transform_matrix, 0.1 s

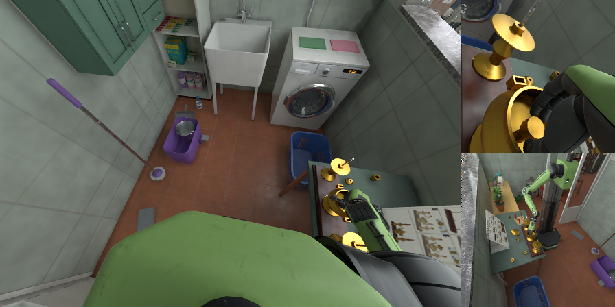R 344 -469 172, -1 -14 -99, 79 -61 7, 31, tips 14 24 124, 23 69 126, 7 70 125, -10 40 65. Base. Camera 114 12 886, 47 9 -88, 18 -98 0
matrix: 0.614 0.789 -0.015 0.344 0.781 -0.610 -0.136 -0.469 -0.117 0.072 -0.991 0.172; gripper: 0.031; thumb: 0.014 0.024 0.124; index: 0.023 0.069 0.126; middle: 0.007 0.070 0.125; ring: -0.010 0.040 0.065
base: 0.000 0.000 0.000

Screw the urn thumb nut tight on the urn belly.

matrix: 0.336 0.942 -0.005 0.345 0.913 -0.327 -0.245 -0.468 -0.233 0.078 -0.969 0.172; thumb: 0.015 0.024 0.124; middle: 0.007 0.069 0.125; ring: -0.010 0.041 0.066
